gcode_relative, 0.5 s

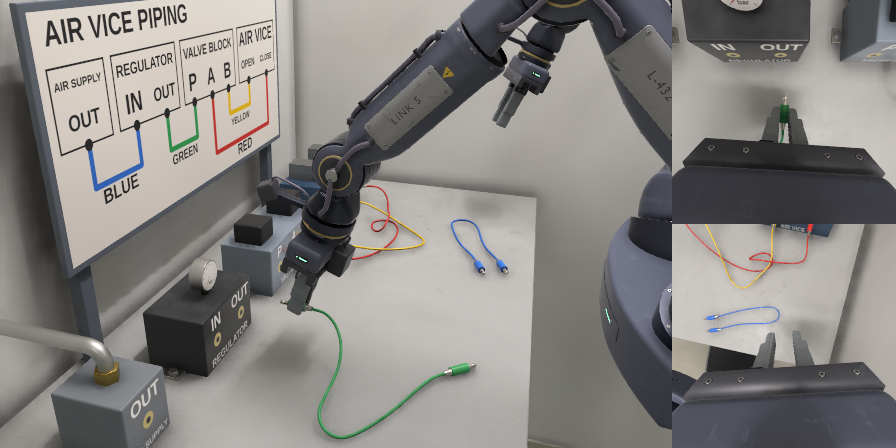R 374 -393 219, 37 12 -92, 30 -95 0, 24. L 589 179 75, 31 -5 -95, -9 -100 2, 12. Base. Camera 315 859 515, 28 -87 -40, -95 -31 1

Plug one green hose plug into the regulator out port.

T2 G91 G1 X35.5 Y1.4 Z-24.6 A-0.1 B0.1 C3.8 S0.0
